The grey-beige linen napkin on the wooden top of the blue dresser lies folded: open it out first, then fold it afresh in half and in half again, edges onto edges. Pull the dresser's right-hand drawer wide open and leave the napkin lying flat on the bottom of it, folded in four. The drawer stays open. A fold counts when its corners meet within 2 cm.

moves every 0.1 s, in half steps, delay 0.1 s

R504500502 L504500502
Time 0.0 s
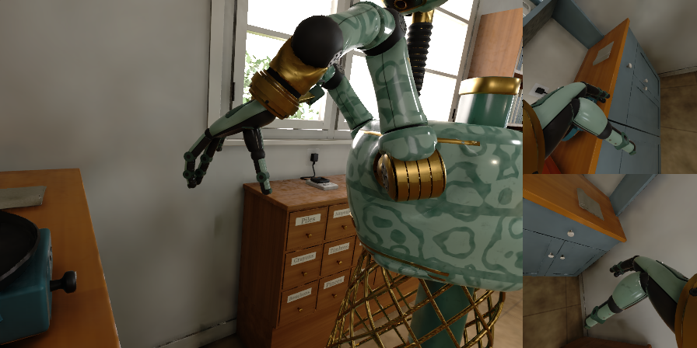C513 R488530433500600500402500521081t513490603i518589604m503590605e549479470 L492529348500600500598500479080t513510603i518411604m503410605e547471380

R504504502 L504504502
R502518501e496520500 L502516501e496520500
R502534501e496538500 L502534501e496538500
R502546501e497546501 L501546503e496544500
R503550504e496544500 L501550503e496542500
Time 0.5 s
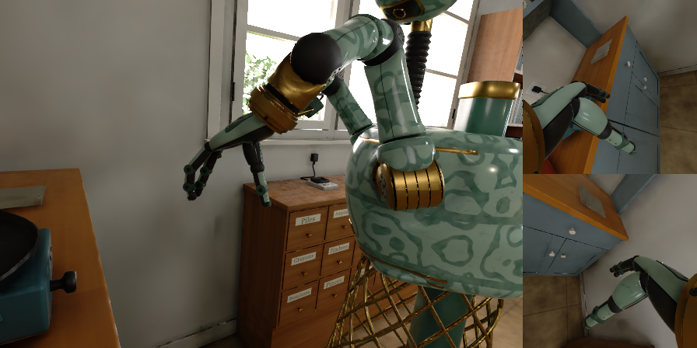C513 R488535433500600500402500521081t513490603i518589604m503590605e549483470 L492534348500600500598500479080t513510603i518411604m503410605e547475380

R504544502e497542501 L504544502e496542500
R504540502e497542501 L504540500e497542501
R504540502e496544500 L504540502e496542500
R502536501e498542499 L502534501e497542501
R502522501e499536497 L502520501e499536502
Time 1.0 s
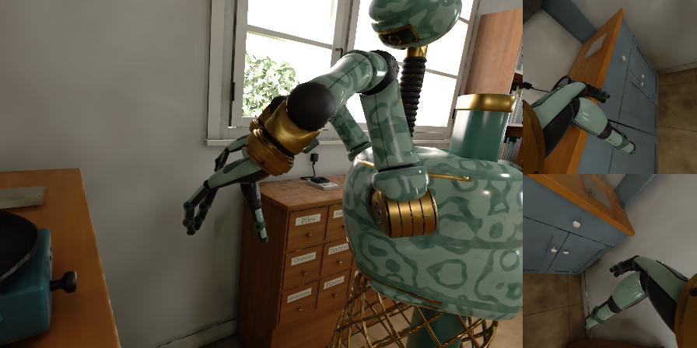C513 R488548433500600500402500521081t513490603i518589604m503590605e549495470 L492547348500600500598500479080t513510603i518411604m503410605e547486380

hold
hold
hold
hold
hold
Lt516502499i501490495m500487497
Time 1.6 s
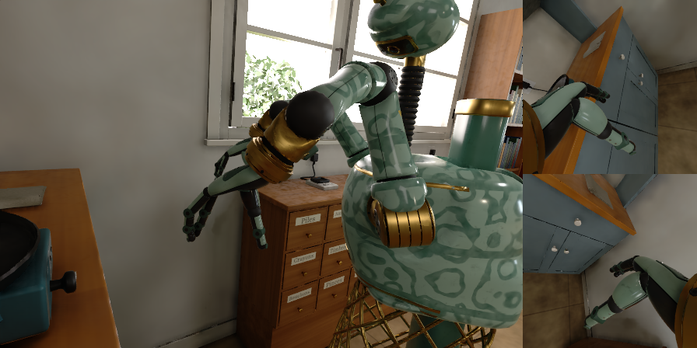C513 R488549433500600500402500521081t513490603i518589604m503590605e549499470 L492548348500600500598500479080t513510603i518411604m503410605e547491380

Li502491496m500482494
Lt516501498i502492496m500482493
Lt516500497i501493496m500487494
Lt514500497i501493496m500492497
Lt509500498i501493496m500494498
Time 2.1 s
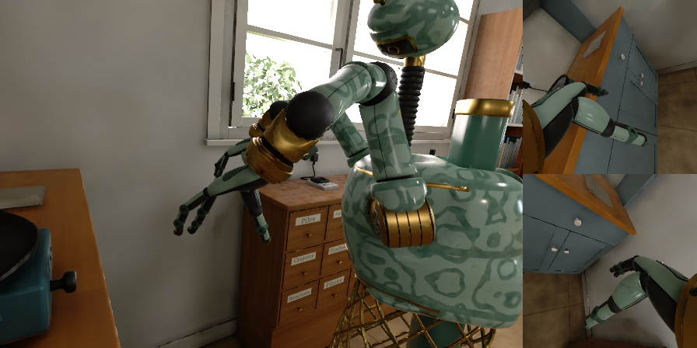C513 R488549433500600500402500521081t513490603i518589604m503590605e549499470 L492548348500600500598500479080t534512601i519404601m503390598e547491380

Lt510500497i501493495m500495498
Lt512499496i501493495m500496498
Lt512499496i500493495
Lt511499495i500493495
Lt511499495i500493495
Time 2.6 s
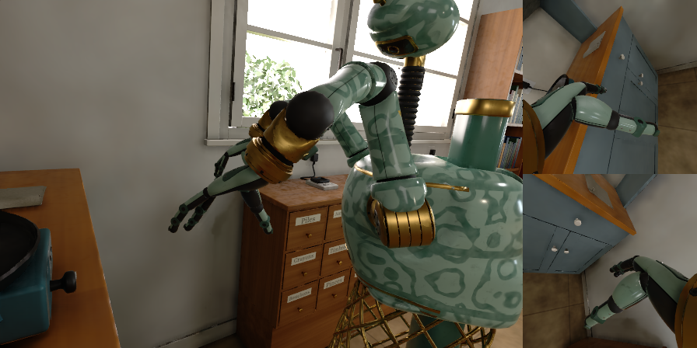C513 R488549433500600500402500521081t513490603i518589604m503590605e549499470 L492548348500600500598500479080t551511596i520397597m503383596e547491380

Lt511498495i501493495
Lt509498496i501493495
Lt510498494
L504500502t512497492
L505500503t512497491
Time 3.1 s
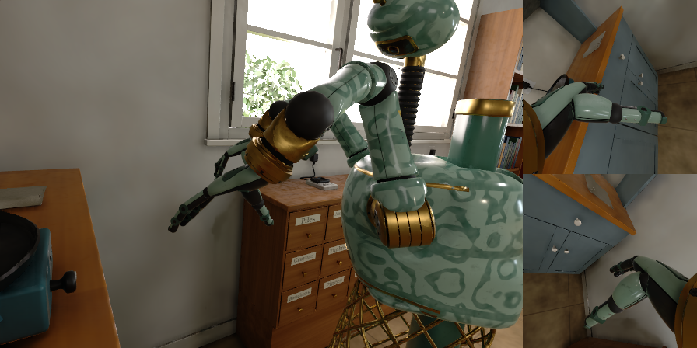C513 R488549433500600500402500521081t513490603i518589604m503590605e549499470 L492548348500600500598500479080t566509589i521389591m503383596e547491380

Lt511497492
Lt510496491
Lt509496492
Lt509496490
L501500503t508496491
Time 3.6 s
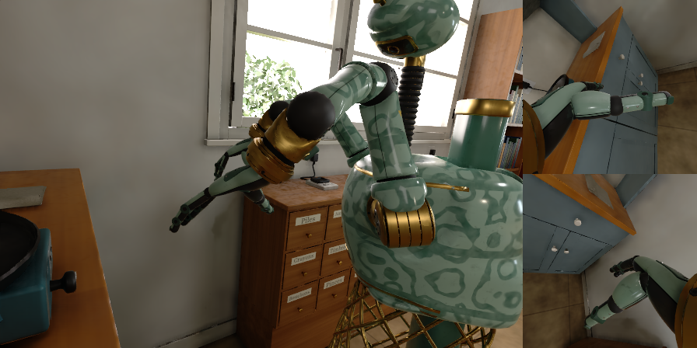C513 R488549433500600500402500521081t513490603i518589604m503590605e549499470 L492548348500600500598500479080t583503575i521389591m503383596e548491380

L493498506498504504500t508496490
L480498510496510509500t507496491
L464500516496516514500t507495489
L449500525495522520500t507494487e475506493
L436498534494528526500t507494487e470508493
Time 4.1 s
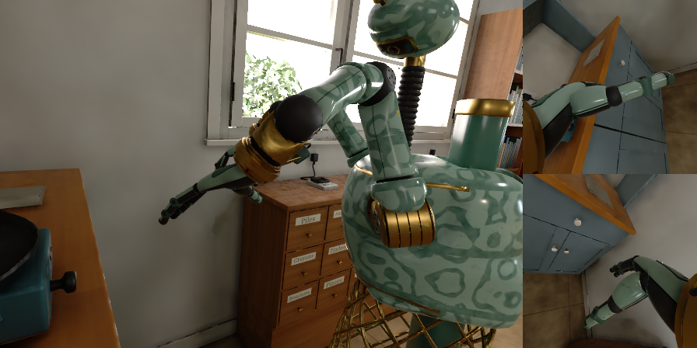C513 R488549433500600500402500521081t513490603i518589604m503590605e549499470 L485548351492600498595507470080t594497560i521389591m503383595e546491379

L425496542494532532500t506494487e470508488
L415494551493532539500t505494488
L409492557493530543500t504493487
L409490563496526547500t503494488
L407486567499520550500e458518481
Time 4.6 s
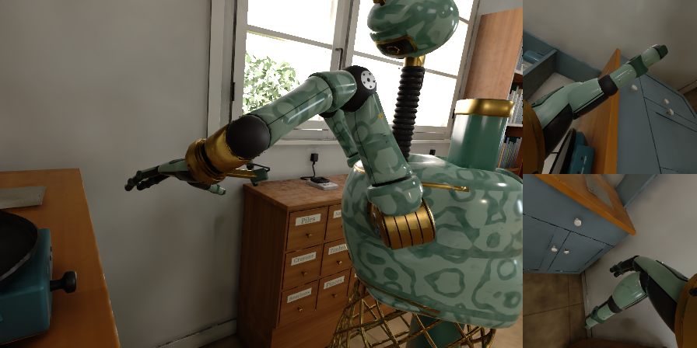C513 R488550433500600500402500521081t513490603i518589604m503590605e549499470 L461547364459591499576533443080t602487541i521388591m503383595e538493376

L410484564500512551500e457522478
L417484559502504547500e455526479
L423484550506496543500e455528479
L431488538510486536500e456532477
L441496528510478525500e458534476
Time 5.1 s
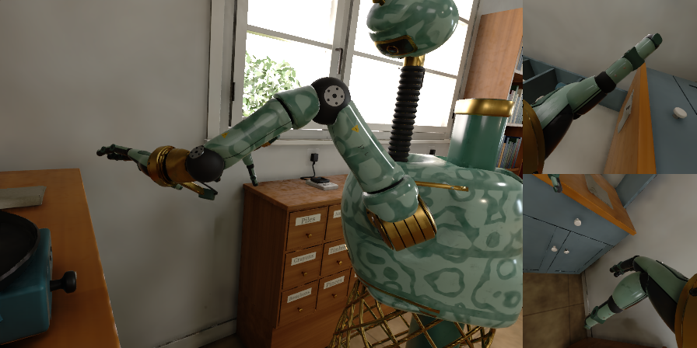C513 R488549433500600500402500521081t513490603i518589604m503590605e549499470 L435542380426567503553562442080t604484535i521388591m503383595e527499371

L450504517513474515500e462536478
L458512509514474507500e464538479
L467522504515474496500e465538479
L477530502517478488500e470538479
L483532503519482482500e473538478
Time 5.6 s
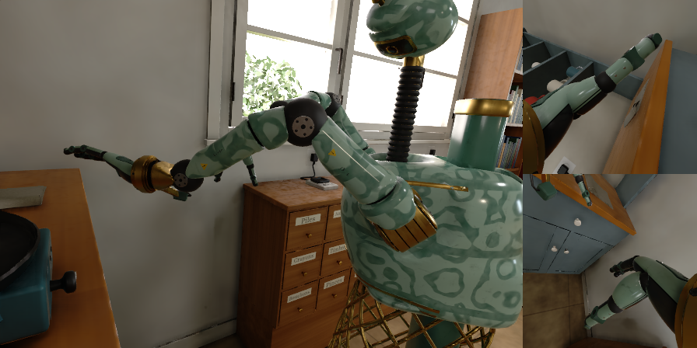C513 R488549433500600500402500521081t513490603i518589604m503590605e549499470 L422546383423563492561571464080t604484534i521388591m503383595e518507365

L489530504518486480500e476536480
L493528506518492480500e479532484
L496522509519496482500e482530487
L498518508518498484500e485528489
L501514507516500485500e487526490
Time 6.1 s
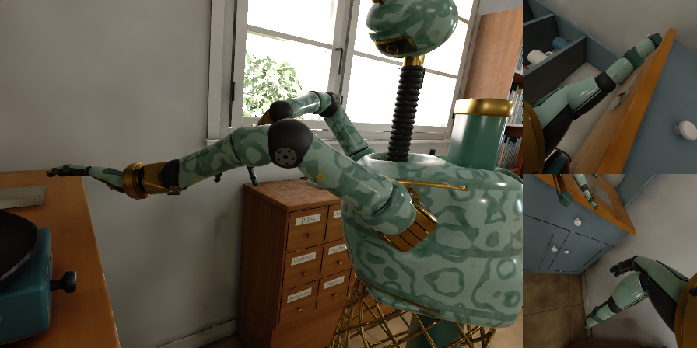C513 R488550433500600500402500521081t513490603i518589604m503590605e549498470 L419554384437577498577562483080t604484534i521388591m503383595e513515359

L501508507513502491500e490522493
L502504505511502494500e491518496
L503502504509502495500
hold
hold
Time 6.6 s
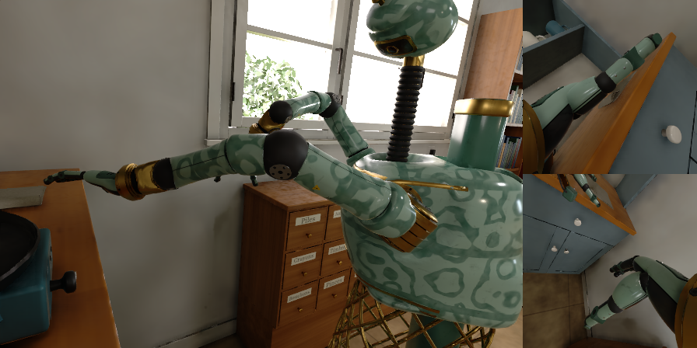C513 R488549433500600500402500521081t513490603i518589604m503590605e549498470 L419556386443582508581557489080t604484534i521388591m503383595e511519356

hold
hold
hold
L506502501
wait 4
Le501494522
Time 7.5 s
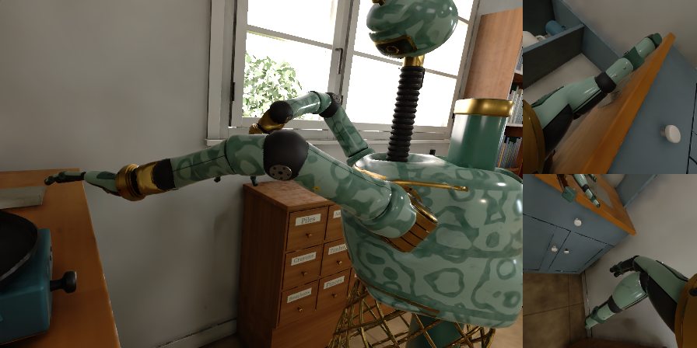C513 R488550433500600500402500521081t513490603i518589604m503590605e549498470 L419557386443582508581557489080t604484534i521388591m503383595e511519356

Le502488534
Le502490534
Le501496531
L504498500e500498529
Le499500526
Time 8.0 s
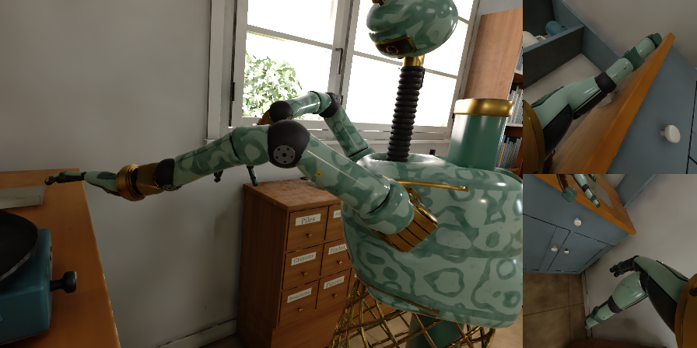C513 R488550433500600500402500521081t513490603i518589604m503590605e549498470 L419557386443582508581557489080t604484534i521388591m503383595e512516362

R506498505500506500500 L497504501
R514498513500518500500 L480512504
R519496520500528500500 L468518507
R521494521499530502500 L464520507500498500500
R521496521500530500500 L472520509
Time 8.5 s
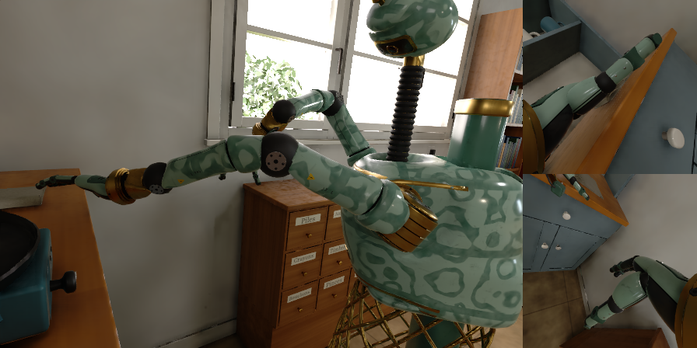C513 R490549436500600500407500536081t513490603i518589604m503590605e551497469 L413560387444582508582557489080t604484534i521388591m503383595e510521368

R521496521500532500500 L489520510
R522494519500532500500 L500520504
R522494519500530500500 L502520501
R519496520500530500500 L503518499
R519496520501530498500 L504514500
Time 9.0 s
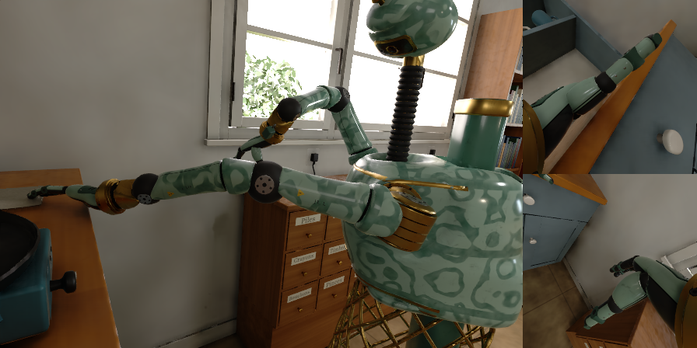C513 R496547441499600500421500562081t513490603i518589604m503590605e555494467 L408565388444582508582557489080t604484534i521388591m503383595e506534373

R519494520501530498500 L507512499
R519496520500530500500 L510512498
R519496520500530500500 L511512494
R519496520500530500500 L517508492
R519496520500530500500 L526506492
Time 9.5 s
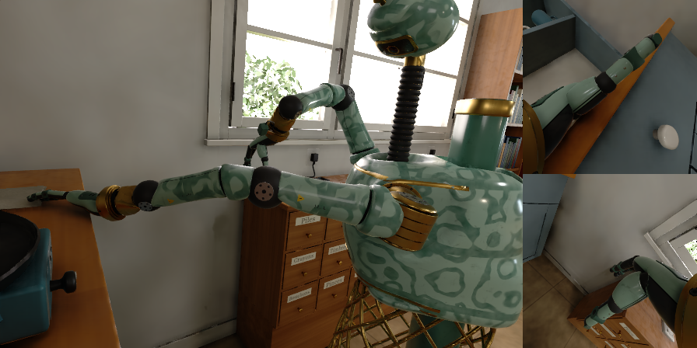C513 R501546447500600500443500582081t513490603i518589604m503590605e557493464 L409568388443582507581558490080t604484534i521387590m504379592e506536373

R520496518500530500500 L539504492
R520494518500530500500 L548502492
R522494519500530500500 L550500492
R521496521500532500500 L545498493i500498497
R521496521501532498500 L544498492i500495495m500501501
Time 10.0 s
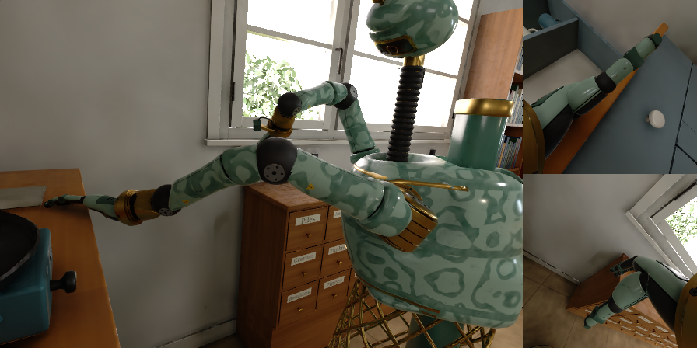C513 R506545452500600499469501595081t513490603i518589604m503590605e558492463 L419568386443582507581558489080t604484534i521388591m503382595e509522363

R521496521501530498500 L544500492i500498498
R521496521502530501500e502500492 L544500492i500500499
R517496517502524501500e500500491 L536500495500502500500i500502501
R509498509500512500500e495502496 L521500499m501501501
L506500501i500497497
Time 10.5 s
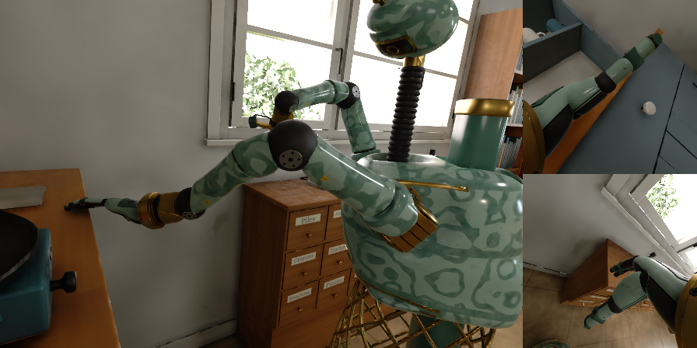C513 R510543457500600500495500600081t513490603i518589604m503590605e560491462 L429568384443582508581558489080t604484534i521389592m503382595e513515356

Li501494494
hold
Li501494494m499500500
Li500499498m499501500
R505500503 L500500500i500501501m499501501
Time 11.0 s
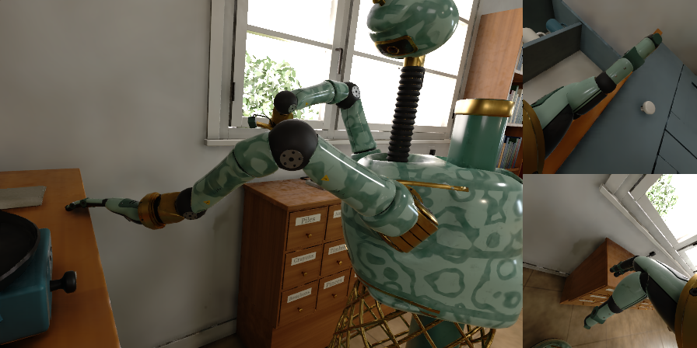C513 R510543457500600500495500600081t513490603i518589604m503590605e560491462 L429568384443582508581558489080t604484534i521386588m504382595e513515355

Li500502502m499502501
Li500501501
Lm500503502
hold
L501498503m501502502
L489488504499498497500m501502502
L475474506
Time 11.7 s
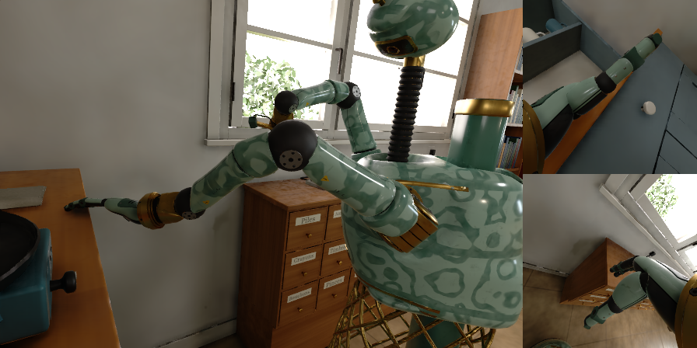C513 R510543457500600500495500600081t513490603i518589604m503590605e560491462 L428568384443582508581558489080t604484534i521388591m503383596e513515356

L469466510499498497500m501500500
L468468512m500499499
L464478512500498500500
L458492509m499499499
L454498505
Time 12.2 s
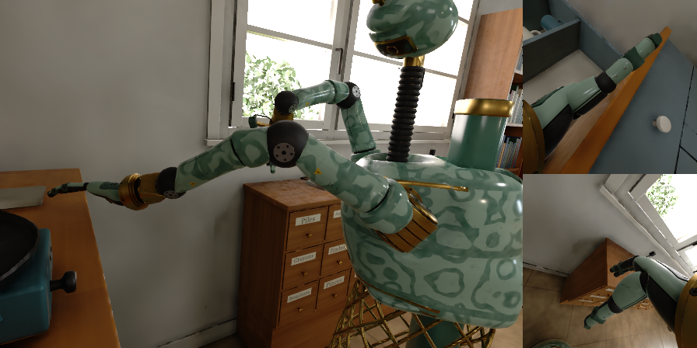C513 R510543457500600500495500600081t513490603i518589604m503590605e560491462 L419561386445583507583555490080t604484534i521388591m504384596e511517366

L455500506499498502500
L474504512499500502500
L494510517
L503516504
R504500500 L505518498
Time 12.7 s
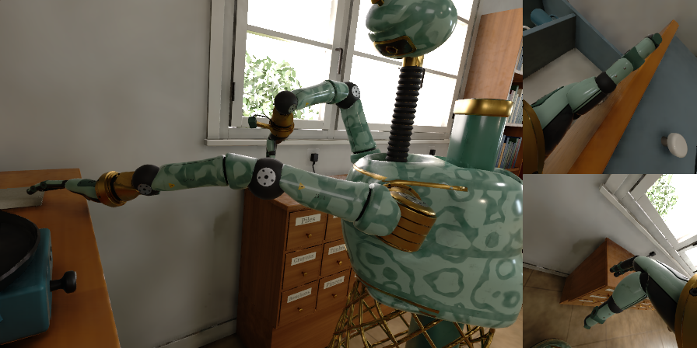C513 R510544457500600500495500600081t513490603i518589604m503590605e560491462 L409562388445584506583555490080t604484534i521388591m503383596e507534375

L505518498
L505518498
L508518497
L510520498m500501501
L510516498
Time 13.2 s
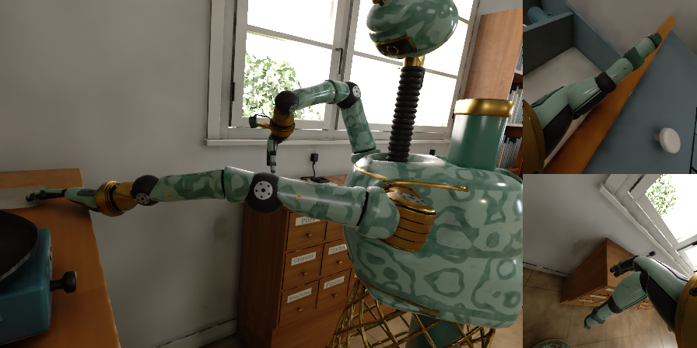C513 R511543457500600500495500600081t513490603i518589604m503590605e560491462 L408567389444583506582556490080t604484534i521388590m503380593e506539375

hold
hold
hold
L511508481501498498500
L526510483500500496500
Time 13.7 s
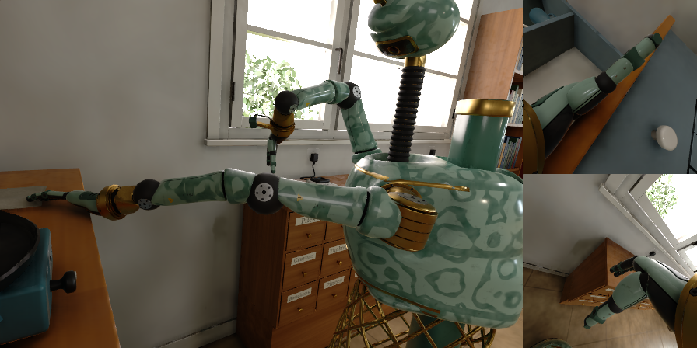C513 R511543457500600500495500600081t513490603i518589604m503590605e560491462 L408568389443582506582557490080t604484534i521386589m503377591e506540375

L542510495i499502502
L552506498
L555502495e514454447
L554504494e516466452
L552504493e514472465
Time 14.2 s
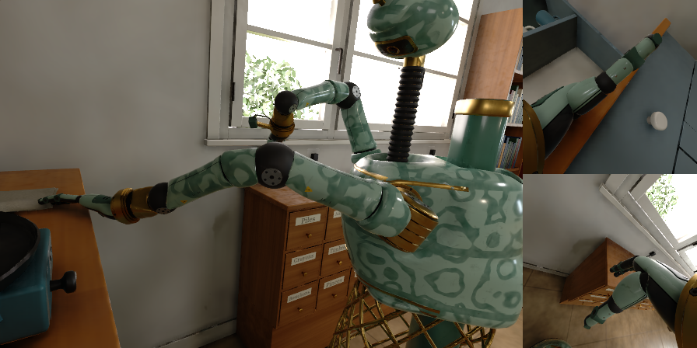C513 R511544457500600500495500600081t513490603i518589604m503590605e560491462 L417568386444582506582557491080t604484534i521387590m503376590e508524363

L550504492e516474470
L548504492499502497500e515478474
L545504493
L530504497
L513502500
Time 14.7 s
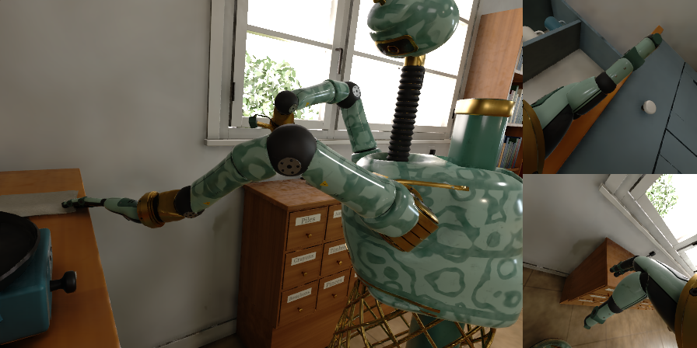C513 R511543457500600500495500600081t513490603i518589604m503590605e560491462 L429568384444582506582557490080t604484534i521387590m503377591e513516353

hold
L504504502
R497500501499498502500 L504502502
R475502506502490510500 L501488503502500496500
R450502512502480519500 L497472501
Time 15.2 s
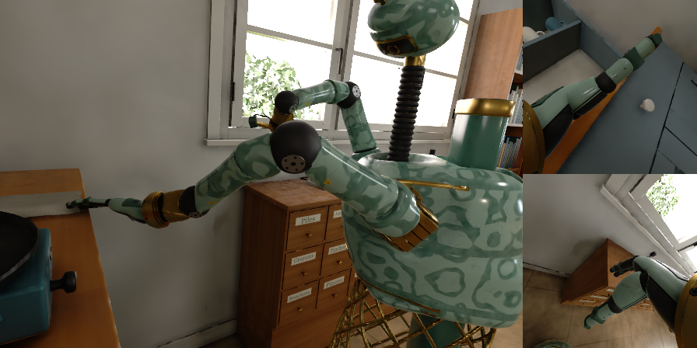C513 R509543457498600500493500600081t513490603i518589604m503590605e560491462 L431568383444583506582556490080t604484534i521388590m503377591e514516353

R441500512503476521500 L496464503500502496500
R442498510503474521500 L494466504
R446496508502474523500 L476480509
R446494506502474523500 L459498516
R446494503505474522500 L451506519
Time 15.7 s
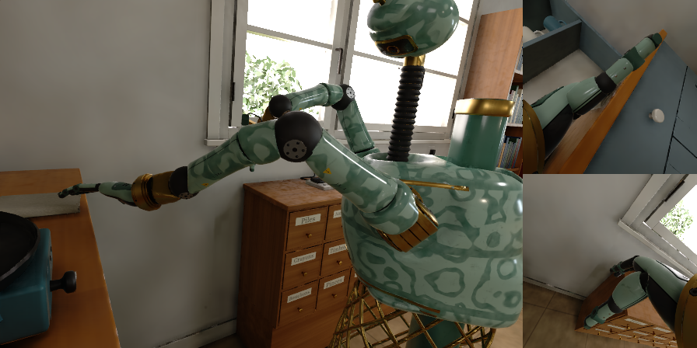C513 R492543459479598500471493595081t513490603i518589604m503590605e557493465 L426561384447584507584554490080t604484534i521388591m503382596e515512357

R446494501505474522500 L453508520500500500500
R452492499506474520500 L474514514
R454492499506472520500 L497522507
R456490495506472520500 L504526500
R459490494506474520500 L505526498
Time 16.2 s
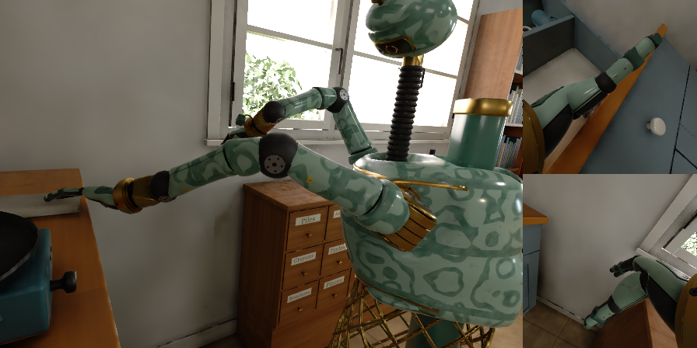C513 R477541459461592498450481585081t513490603i518589604m503590605e555494467 L417566388447585507584553490080t604484534i521388591m503383596e509521366

R460490492507472519500 L505518498
R462490491507472519500
R464492492507472519500 L509508500
R466492488508472517500 L518508500
R471490486510474516500 L528506502
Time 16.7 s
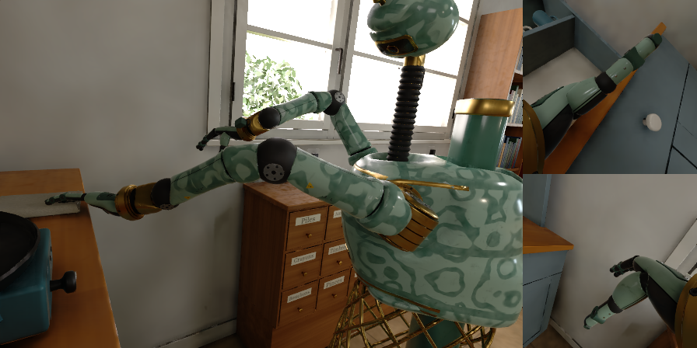C513 R465538457448585491434466567081t513490603i518589604m503590605e552496470 L418568388446584507583555490080t604484534i521386589m503379593e509523365

R475492486510474516500 L536506504
R478494485510472516500 L539506503
R481494484510472516500 L539504503
R484496486510472516500 L539504503
R489498486511474514500 L536504504
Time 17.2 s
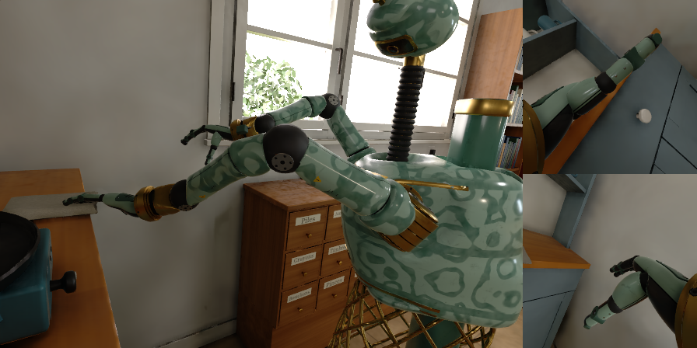C513 R457536452439578485425450544081t513490603i518589604m503590605e550499473 L426568389446584507583555490080t604484534i520386589m503379593e511517360

R495498491507486508500 L525504503
hold
hold
hold
hold
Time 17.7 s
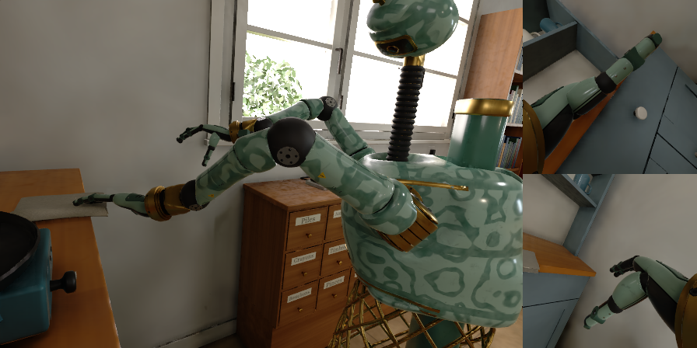C513 R456535450437576483424445535081t513490603i518589604m503590605e549501476 L430568389446584507583555490080t604484534i520386589m503379593e513515358

R498506486504486502500t500508501i500492501m500492500 L510486498500498509500t491511526i497533517m500539512
R494512471508472502500t500512501i500488501m500488500 L517468497501496521500t473518548i497537517m500543512e505498480
R497514468512470503500i500487501m500488500 L518470495503496528500t449518559e500508476
R499512469511472505500t500512500i500489500m500488500 L515486492502496529500t427508548i499522503m500508502e493518481
R497512472510470507500t500504500i500498500m500498500 L513488491501496531500t431498527i500506500
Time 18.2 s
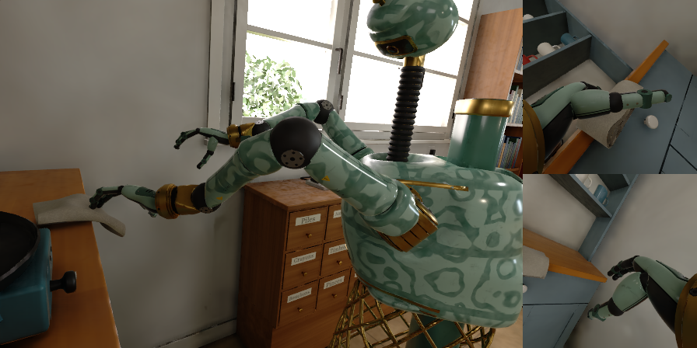C513 R455538444439576476420442516064t513501604i518576606m503578605e547504477 L432562389432573507573568493071t571503586i518420605m503419605e514514354

R498510475511470510500t501517500i500490500m500494500 L512486493503498532500i500504500m500492500
R502510481513472510500t500502500i500501500m500499500 L514486493503498532500t478491502i500503500
R504510486512474512500t500514499i500492500m500494500 L514488493503498532500t493499500i500505500m500503500
R502510490512474512500t499496500i500501500m500498500 L512488493503498532500t499487501i500513500m500510501
R503510495514476513500 L511488494503498532500t499496500i500501500m500507500
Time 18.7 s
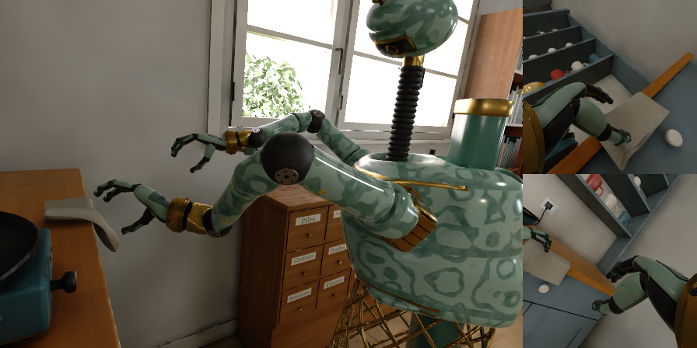C513 R454541438440574469426434488044t513513604i518569606m503571605e543511484 L435558386413549506549587496064t513497605i518429605m503413605e512519351

R504512502517478517500 L511488494502498534500t500498499i500498500m500512500
R504512506515480516500t500497500 L511488494501498531500t500503499i500496500m500503500
R502508505509488509500 L508492497500498518500t501489499i500507499m500504500
R504502502503496504500 Lt500499500i500498500m500503500
Lt500501500i500497500m500505500
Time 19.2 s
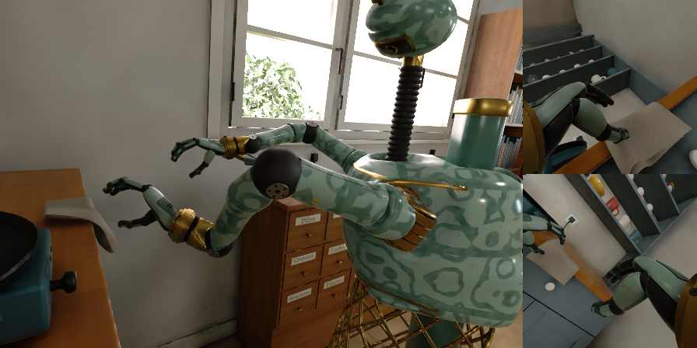C513 R454544439437571468437429468050t512508605i518570606m503571605e542520490 L436554385404527505527596498048t513489605i518434605m503423606e509525353

Lm500505500
hold
hold
L514506498515502500500
L524510496529504500500
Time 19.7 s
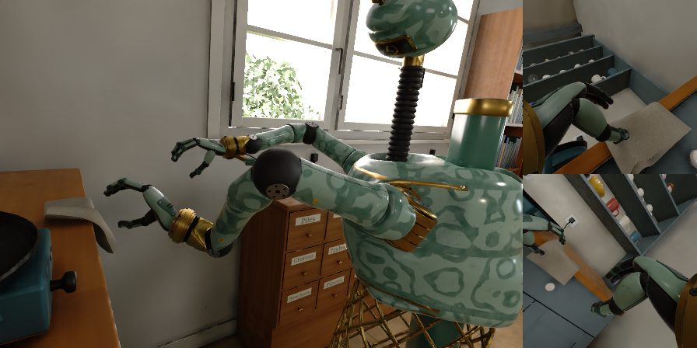C513 R454544438437571467437429468050t512508605i518570606m503571605e542521490 L437555385404527506527596500052t513493604i518429605m503428606e509525353

L525512494534504498500
L520514494534504498500
L517512492533502500500
L514512493533502500500
L514514493534504498500
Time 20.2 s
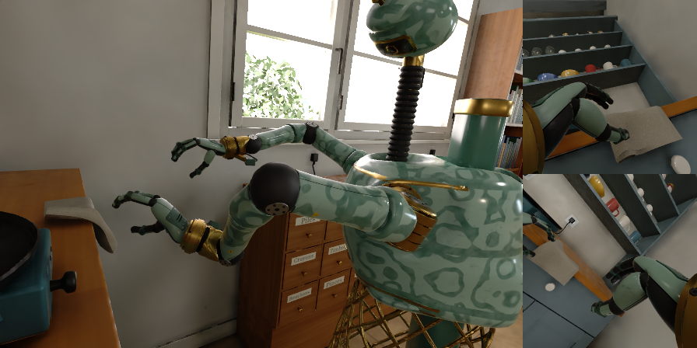C513 R454544438437571467437429468050t512508605i518570606m503571605e542521490 L442558383405524517528591530052t513493604i518429605m503428606e509530349

L512514493534504498500
L511512492533504500500
L511512492533504500500
L511514492533504500500
L509514491533504500500
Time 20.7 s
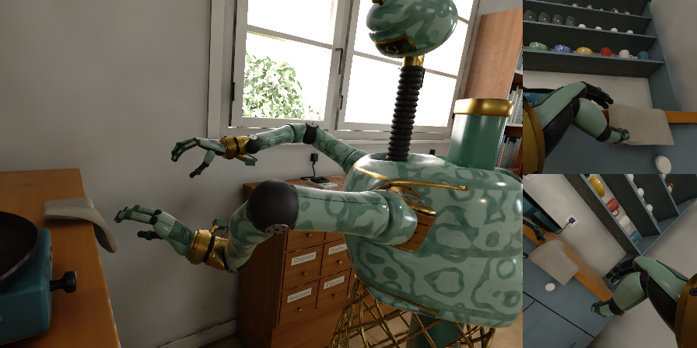C513 R454544438437571467437429468050t512508605i518570606m503571605e542521490 L444562381406518528531577556052t513493604i518429605m503428606e508535347

L508514493534504498500
L508512493534504498500
L506512492533502500500
L506514492533502500500
L504514491534504498500
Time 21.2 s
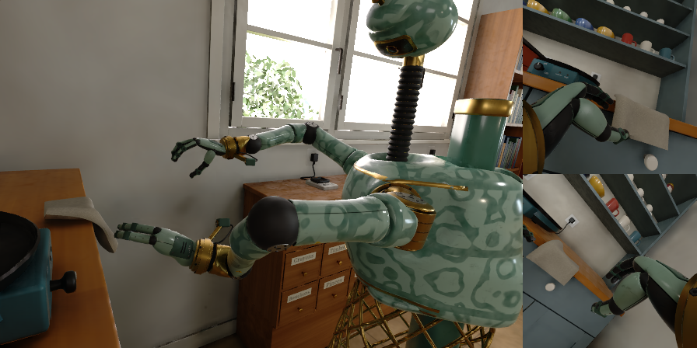C513 R454544438437571467437429468050t512508605i518570606m503571605e542521490 L446565379407508535534554577052t513493604i518429605m503428606e509540344

L504512491534504498500
L503514493531504499500
L503514493531504499500
L504512491534504498500
L504514491534504498500e505520489
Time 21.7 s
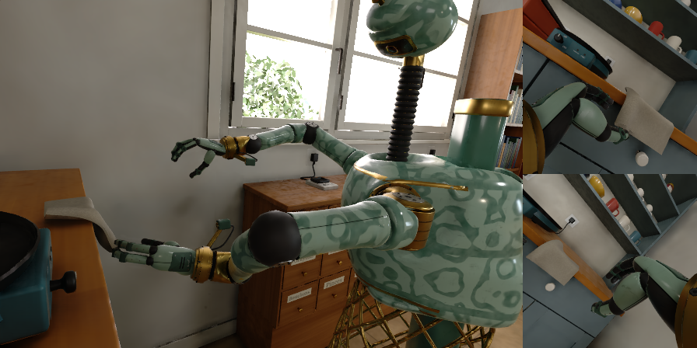C513 R454544438437571467437429468050t512508605i518570606m503571605e542521490 L446569377408497540538526589052t513493604i518429605m503428606e509545342

L502514492533504500500
L499512493533504500500
L497506496533504500500
L498502499534502498500
L498500499534502498500
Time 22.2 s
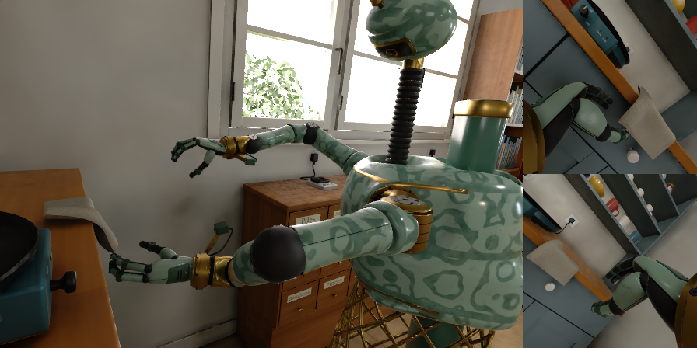C513 R454544438437571467437429468050t512508605i518570606m503571605e542521490 L446572375410484540541496591052t513493604i518429605m503428606e511549339

L497500501531504499500
L496502500531504499500
L496500498534504498500
L496500500534504498500
L496500500533504500500
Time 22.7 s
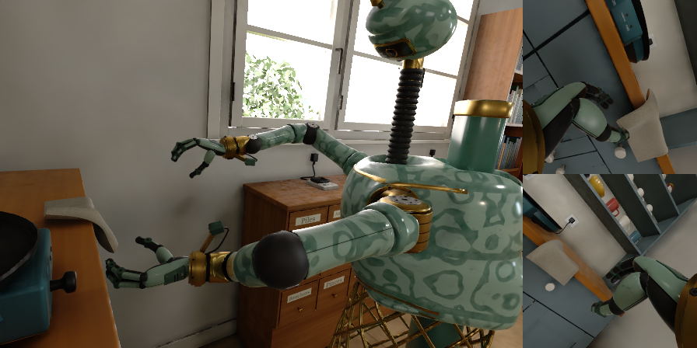C513 R454544438437571467437429468050t512508605i518570606m503571605e542521490 L444572374411473536544466583052t513493604i518429605m503428606e511550338

L496500500533504500500
L497500501529504498500
L500500500518502500500
L502500501506500501500
L502498501
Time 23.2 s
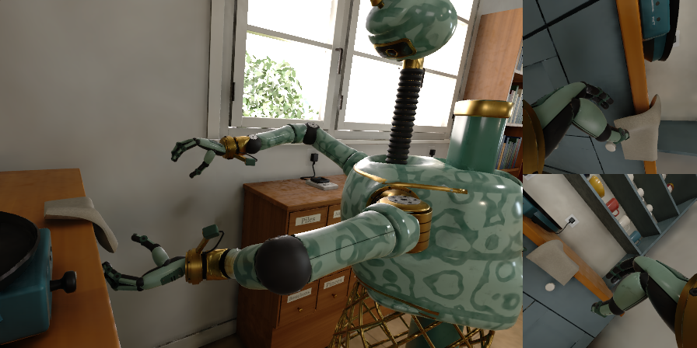C513 R454544438437571467437429468050t512508605i518570606m503571605e542521490 L443572374411465531546447571052t513493604i518429605m503428606e512551337

hold
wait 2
L490496507
L479492512
L475490515498500499500
L475490515
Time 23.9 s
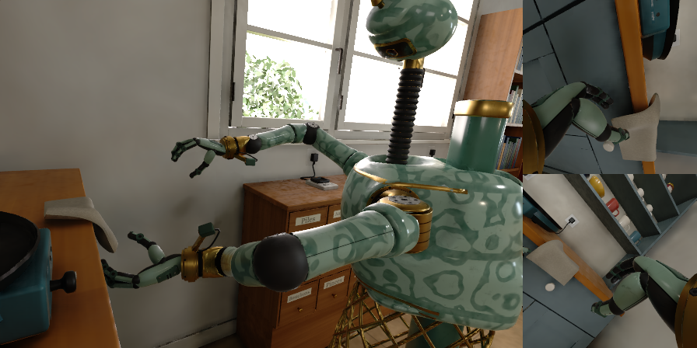C513 R454544438437571468437429468050t512508605i518570606m503571605e542521490 L440571375412465531546447571052t513493604i518429605m503428606e511551339

L478490514
L482490509
L485490508
L485492508
L493496506
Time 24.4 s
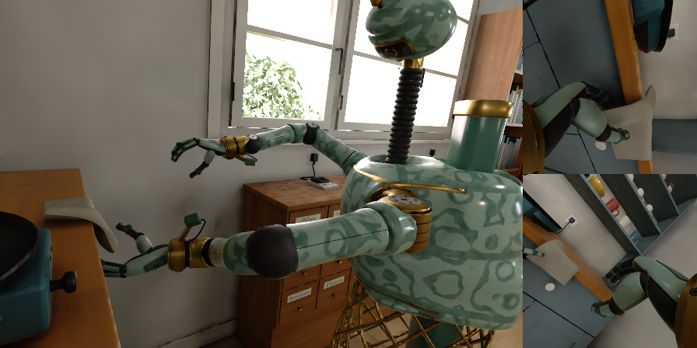C513 R454544438437571467437429468050t512508605i518570606m503571605e542521490 L433569379411466531545447572052t513493604i518429605m503428606e509550343

L501498503
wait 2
Lt500495500i500504500m500504500
Li500505500m500505500
Lt500495500i500505500m500505500
Lt500495500i500505500m500505500
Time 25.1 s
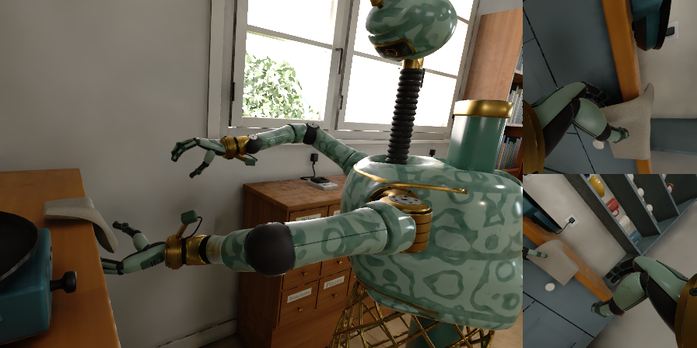C513 R454544438437571467437429468050t512508605i518570606m503571605e542521490 L432568379411466531545447572046t513490605i518431605m503431606e509550344

Li500505500m500506500
Lt500496500i500505500m500506500
Lt500496500i500505500m500506500
Lt500496500i500505500m500506500
Lt499496500i500505500m500506500
